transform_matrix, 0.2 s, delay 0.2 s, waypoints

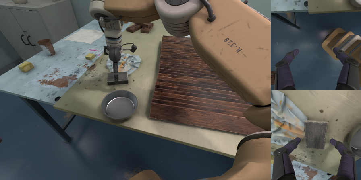R 556 -179 828, 9 2 -100, -93 37 -8, 85, tips 0 -52 146, 0 49 146. L 388 212 928, 14 -15 -98, -71 -71 0, 100, tips 0 58 146, 0 -58 147. Camera 119 -38 1179, 61 -34 -72, -48 -88 0
right matrix: -0.364 -0.927 0.092 0.556 -0.930 0.367 0.019 -0.179 -0.051 -0.079 -0.996 0.828; gripper: 0.085; thumb: 0.000 -0.052 0.146; index: 0.000 0.049 0.146
left matrix: 0.694 -0.705 0.143 0.388 -0.689 -0.709 -0.150 0.212 0.207 0.005 -0.978 0.928; gripper: 0.100; thumb: 0.000 0.058 0.146; index: 0.000 -0.058 0.147

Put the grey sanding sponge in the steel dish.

right matrix: -0.363 -0.927 0.096 0.558 -0.930 0.367 0.019 -0.179 -0.053 -0.082 -0.995 0.805; gripper: 0.077; thumb: 0.000 -0.048 0.146; index: 0.000 0.043 0.146
left matrix: 0.694 -0.705 0.143 0.389 -0.690 -0.709 -0.149 0.212 0.206 0.005 -0.978 0.928
